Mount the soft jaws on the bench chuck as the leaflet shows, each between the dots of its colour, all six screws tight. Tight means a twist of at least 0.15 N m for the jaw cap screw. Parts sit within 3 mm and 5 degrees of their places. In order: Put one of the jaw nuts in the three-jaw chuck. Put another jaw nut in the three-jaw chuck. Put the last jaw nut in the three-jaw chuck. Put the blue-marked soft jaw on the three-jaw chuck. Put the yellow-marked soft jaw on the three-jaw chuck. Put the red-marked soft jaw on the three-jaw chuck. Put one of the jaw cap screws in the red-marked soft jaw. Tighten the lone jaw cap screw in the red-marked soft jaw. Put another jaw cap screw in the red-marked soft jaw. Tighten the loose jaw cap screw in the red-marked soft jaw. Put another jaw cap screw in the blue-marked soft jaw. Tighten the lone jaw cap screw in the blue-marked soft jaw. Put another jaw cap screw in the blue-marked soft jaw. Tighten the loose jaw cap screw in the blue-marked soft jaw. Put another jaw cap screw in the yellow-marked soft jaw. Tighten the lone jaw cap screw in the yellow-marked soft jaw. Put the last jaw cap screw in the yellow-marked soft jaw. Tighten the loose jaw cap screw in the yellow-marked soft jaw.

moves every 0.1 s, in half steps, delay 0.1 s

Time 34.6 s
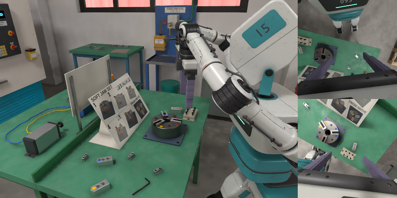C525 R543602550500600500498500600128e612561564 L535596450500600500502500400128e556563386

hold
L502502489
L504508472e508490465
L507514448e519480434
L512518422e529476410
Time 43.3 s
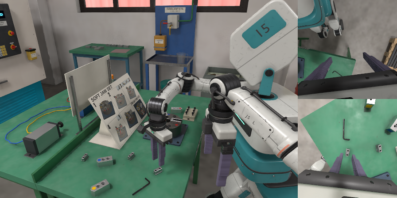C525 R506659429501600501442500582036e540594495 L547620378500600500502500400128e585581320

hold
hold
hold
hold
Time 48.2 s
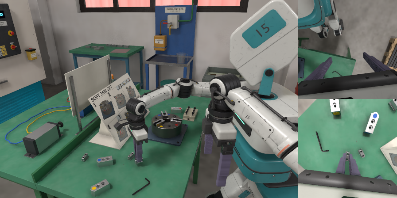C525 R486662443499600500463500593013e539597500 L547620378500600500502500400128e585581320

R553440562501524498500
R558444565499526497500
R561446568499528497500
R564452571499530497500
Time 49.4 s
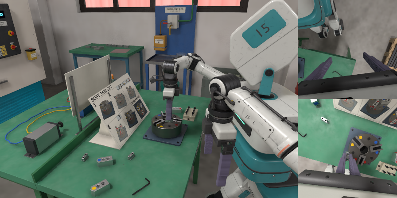C525 R525638489499600500526501597013e563584556 L547620378500600500502500400128e585581320

R554498560501516498500
R537500543501510498500
R523500527501506498500
R511500512
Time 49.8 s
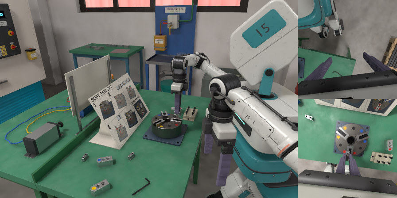C525 R535638500499600500536501593013e572586564 L547620378500600500502500400128e585581320

hold
R500500500
hold
hold
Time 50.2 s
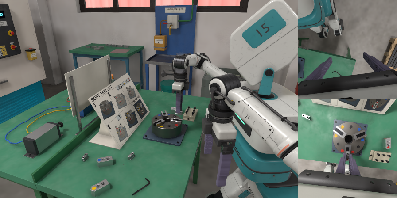C525 R536638502500600500537500593013e573587565 L547620378500600500502500400128e585581320

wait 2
R516502494
R534508488
R551522480
R556536479
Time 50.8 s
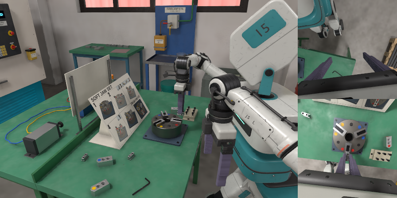C525 R540639501500600500536500593013e573587566 L547620378500600500502500400128e585581320

R535548487
R509550496e501514506
R493536503
R485516505498498499500
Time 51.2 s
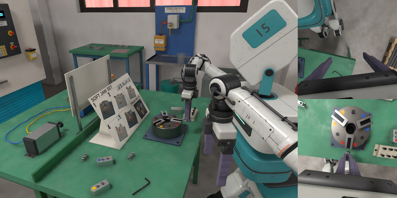C525 R547648498500600501537500593013e574589567 L547620378500600500502500400128e585581320

R484504506
R484500506
hold
hold
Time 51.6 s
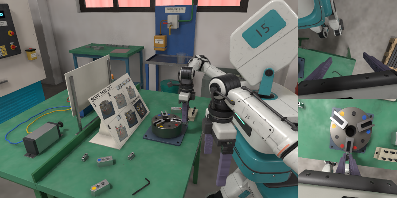C525 R544650499500600500536500593013e574591568 L547620378500600500502500400128e585581320

hold
R484498506
R468498513
R461500516
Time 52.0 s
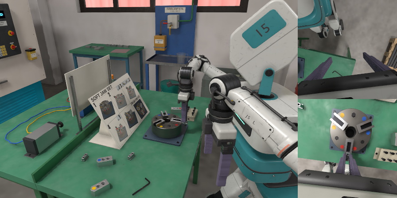C525 R542650499500600500536500593013e574591567 L547620378500600500502500400128e585581320

R461500516
R468500513
R480500509
R491498504
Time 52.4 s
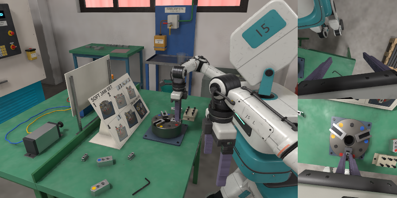C525 R534650503501600500536500593013e572592567 L547620378500600500502500400128e585581320

R496498502
hold
hold
R500500500500500500500
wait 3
R500500500500500500514
R500500500500500500511
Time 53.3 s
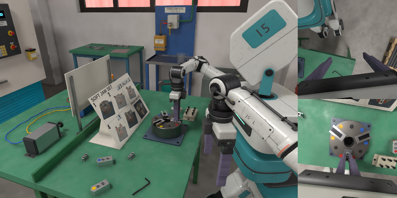C525 R534650503501600499536500593013e572592567 L547620378500600500502500400128e585581320

hold
hold
hold
hold
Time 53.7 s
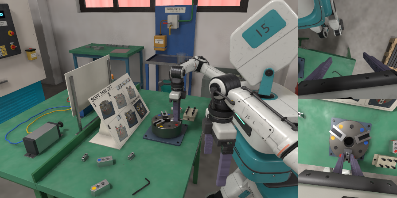C525 R534650503501600499536500593024e572592567 L547620378500600500502500400128e585581320

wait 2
R497488501502500501500
R496474502
R497456501
R500446500
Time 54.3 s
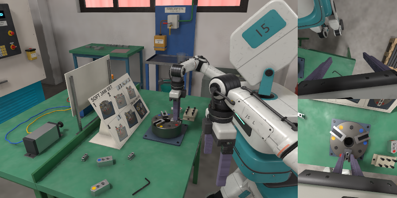C525 R533648503501600500536500593024e572591566 L547620378500600500502500400128e585581320

R500442500
R500448500
R500462500
R500476500
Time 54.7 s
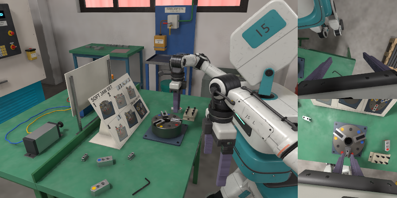C525 R533635503501600500536500593024e572587564 L547620378500600500502500400128e585581320

R500488500
hold
hold
hold
B501500494
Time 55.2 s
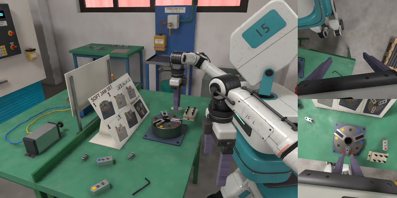C525 R533633503501600500536500593024e572586564 L547620378500600500502500400128e585581320

B504500483
R499500502 B507500471
L498500503 B510500460
R501500503499502502500 B513499451
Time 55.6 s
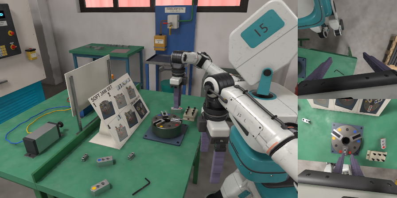C525 R535633509501600500542500591024e579586568 L541620383500600500496500400128e573581324

B515499442
R499500502500500500500 L499500502 B516499434
R500500500 B518499429
B519499425
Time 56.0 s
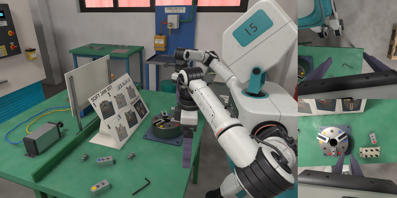C525 R542632526500600500558500581024e597586576 L525620401500600500477500403128e543581338

B519499423
B519498423
R502500501 B518498426
B517499429
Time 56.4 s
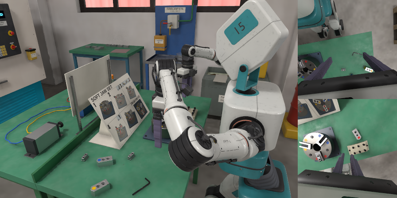C525 R553632542500600500574500568024e614586580 L511620424500600500458500409128e519581355

B516499435
B515499442
B512500451
R498500499 B510500460
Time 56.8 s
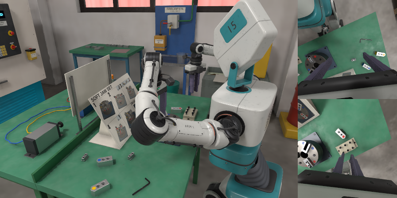C525 R568633558500600500587500550024e639586581 L501620451500600500439500421128e493581384

B507500471
B504500483
R498500499 L499500497
hold
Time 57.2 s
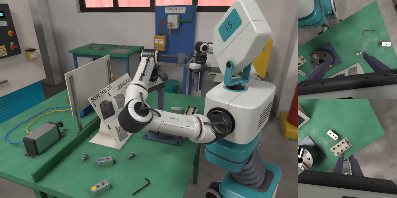C525 R574633562500600500590500543024e644586580 L499620461500600500433500426128e487581392

hold
hold
R514492504 L489514498500510500460
R531482508 L478530493500524500460
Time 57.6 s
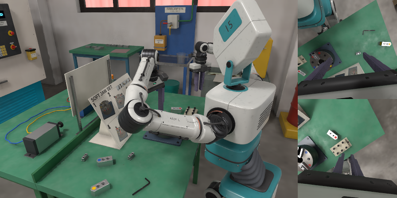C525 R574633561500600500590500544024e644586580 L499620460500600500433500425128e488581391

R548472514 L466550490500546500460
R564462519 L453564489500568500460
R571460519 L448572486500584500460
R565462518 L448574486500592500460e500542469
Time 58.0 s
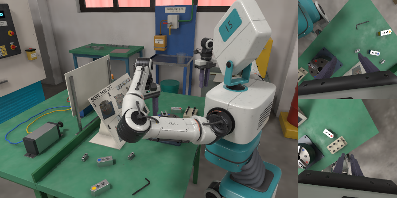C525 R584627564500600500590500544024e652587579 L492630458500600500413500452088e486589388

R549472512e537496486 L448578486502596501460
R531482508e527488487 L446578487501594503465
R514492504e514492492 L452576486501582503500
L460570489499568502500
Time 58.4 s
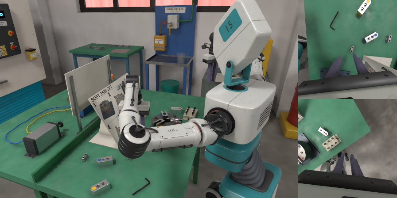C525 R595620567499600500590501544024e661588576 L480647455501600500402501520048e486598382

L474554493500544500500
R500500500 L488534497502520501500
L496516500501506503500
hold
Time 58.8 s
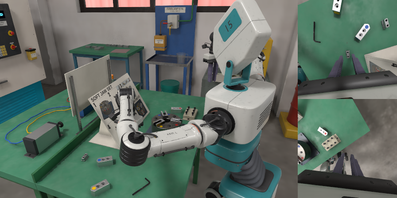C525 R595620567500600500590500544024e662587576 L474659453501600500415501552036e487602380

L499500502500500500500
hold
hold
L501512503
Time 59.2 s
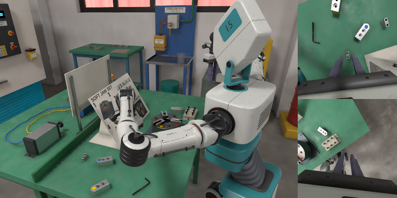C525 R595620567500600500590500543024e662587576 L474660453500600500415500553036e487602380

L502528504
L502538504500498500500
L501542503
L502534501
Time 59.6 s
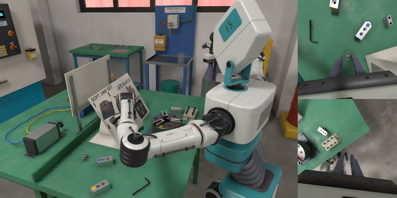C525 R595620567500600500590500543024e662587576 L474665454500600500415500552036e487604380

L500522500
L500510500
hold
L500500500
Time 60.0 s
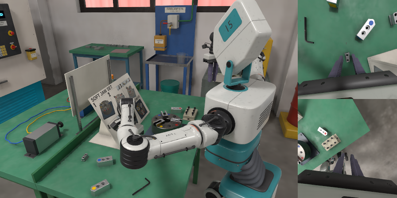C525 R595620567500600500590500544024e662587576 L475670454500600500415500552036e486605380

L500500500500500500464
hold
hold
hold
hold
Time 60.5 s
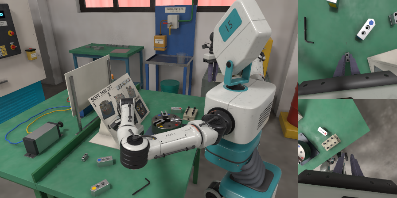C525 R595620567500600500590500543024e662587576 L475670454500600500415500552014e486605380

hold
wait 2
L500484500
L502466504
L513448517500504500500
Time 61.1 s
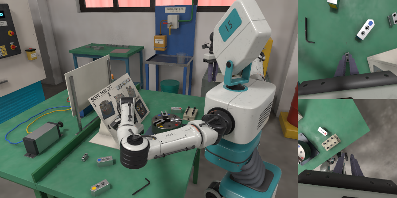C525 R595620567500600500590500543024e662587576 L474668454500600500415500552013e486605380

L524436529500508500500
L534430543500512500500e486464541
L542430553500514500500
L545434560500516500500
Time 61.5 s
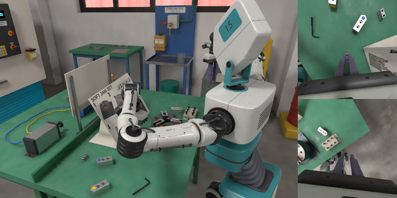C525 R595620567500600500590500543024e662587576 L482652463500600500419500559013e483597389

L550440563500518500500
L554450568500518500500
L556460572501518498500e496460578
L558470577501518498500e500462583
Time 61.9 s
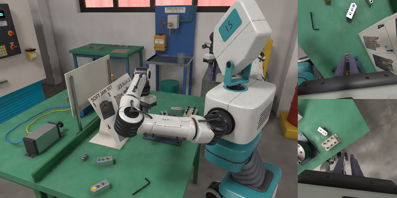C525 R595620567500600500590500543024e662587576 L491642476499600500427500568013e481591401

L559478578500516500500e505468586
L556488569500514500500e507478578
L546494558501510498500e509484565
L533498542503506499500
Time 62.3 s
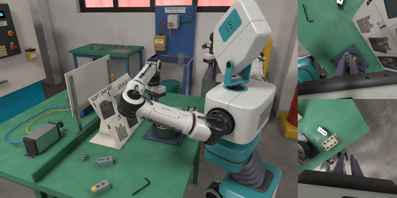C525 R595620568500600500590500543024e662587576 L504638492500600499435500576013e482584420

L521500527
L510500514
hold
hold
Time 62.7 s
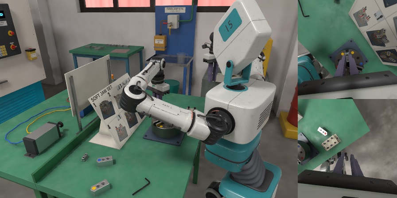C525 R595620567500600500590500544024e662587576 L508638497500600500436500577013e483583427

hold
hold
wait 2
L486502489
L472508477
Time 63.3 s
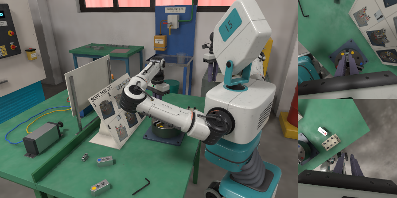C525 R595620567500600500590500543024e662587576 L507638497500600500436500577013e483583427

L459524467
L454540464498502499500
L472550477
L493550496
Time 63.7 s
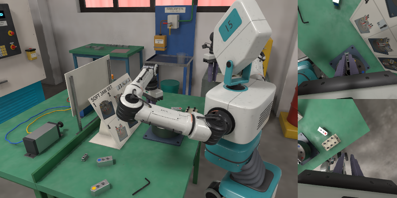C525 R595620567500600500590500544024e662587576 L498646490501600500437501578013e480589418

L507534507e498508503
L512514510e502494511
L512502510e502494511
L511500509
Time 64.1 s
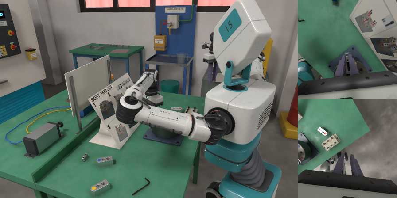C525 R595620567500600500590500543024e662587576 L500651491500600499437500578013e480590419

L507500507
hold
hold
hold
L513498509
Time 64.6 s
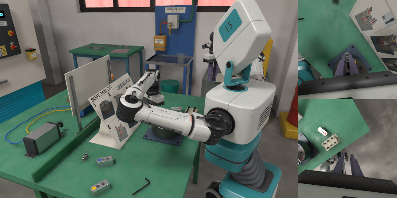C525 R595620567500600500590500543024e662587576 L501651492500600500437500578013e480590421

L528498520
L535500527
L535500527
L525500521
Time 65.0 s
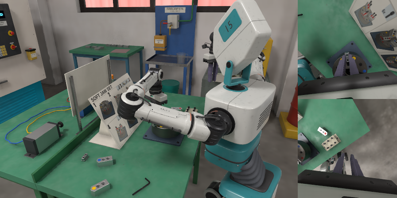C525 R595620567500600500590500543024e662587576 L506650496500600499437500578013e481589426

L517500514
hold
hold
L507500504
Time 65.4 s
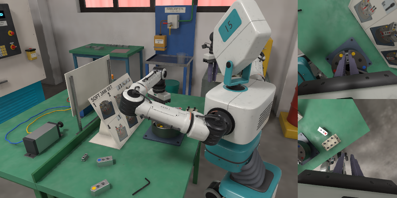C525 R595620567500600500590500544024e661587576 L509651499499600499437500578013e482588430

hold
L502500501500500500500
hold
hold
hold
